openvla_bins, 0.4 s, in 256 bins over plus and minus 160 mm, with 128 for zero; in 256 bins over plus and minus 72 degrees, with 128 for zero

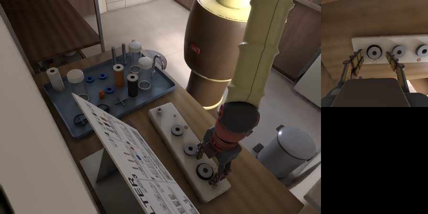R 153 193 690, -8 63 77, -48 -70 53, 76. Base. Camera 720, 8 -63 -77

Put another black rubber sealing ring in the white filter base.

127 124 125 128 128 128 146 128 128 128
